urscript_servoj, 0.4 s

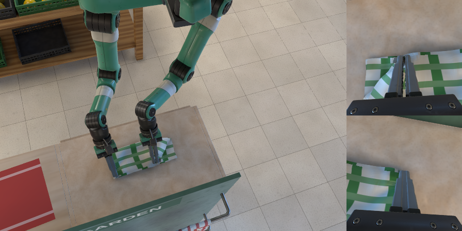R joints 22 -3 108 -159 70 -32, 391 -270 1158, 64 11 -76, 16 -99 0, 0. L joints -51 25 76 153 82 55, 377 -99 1163, 53 5 -84, 8 -100 -1, 4. Torso joints 621. Base. Camera 810 -250 2488, -41 19 -89, 27 96 8
servoj([0.3892, -0.0530, 1.8902, -2.7688, 1.2274, -0.5627]) # right
rq_move(255) # right
servoj([-0.8966, 0.4384, 1.3241, 2.6762, 1.4397, 0.9581]) # left
rq_move(243) # left
set_torso([0.621])
set_base([0.000, 0.000, 0.0000])

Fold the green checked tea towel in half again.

servoj([0.3868, -0.0523, 1.8875, -2.7725, 1.2275, -0.5612]) # right
rq_move(254) # right
servoj([-0.8855, 0.4232, 1.3581, 2.6912, 1.4561, 0.9401]) # left
rq_move(173) # left
set_base([0.000, 0.000, -0.0001])
